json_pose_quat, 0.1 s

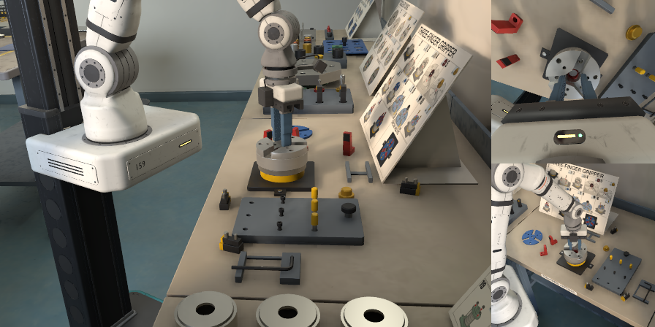R 457 105 94, 0 0 -100, 84 -54 0, 30. Base. Camera 981 -771 468, -53 75 -39, 83 56 -5
{"arm": {"position": [0.457, 0.105, 0.094], "rotation": [0.001, 0.878, 0.478, 0.001], "gripper": 0.030}, "base": [0.000, 0.000, 0.000]}

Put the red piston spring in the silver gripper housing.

{"arm": {"position": [0.463, 0.104, 0.109], "rotation": [0.001, 0.883, 0.470, 0.001]}}
